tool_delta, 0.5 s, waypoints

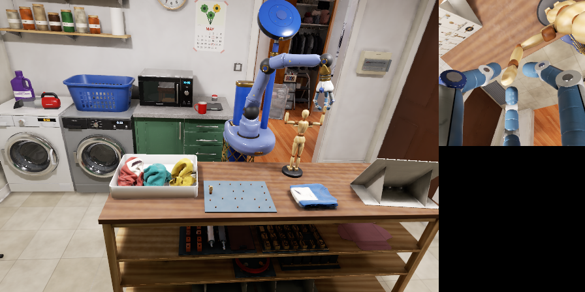R 622 418 1433, 19 98 -7, -47 15 87, 33, tips 0 -24 147, 21 12 146, -21 12 146. Base. Camera 860, 3 44 90, 100 -7 0

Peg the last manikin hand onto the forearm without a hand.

R542496454499501524501t500501500i500500500m500500500 B500500500
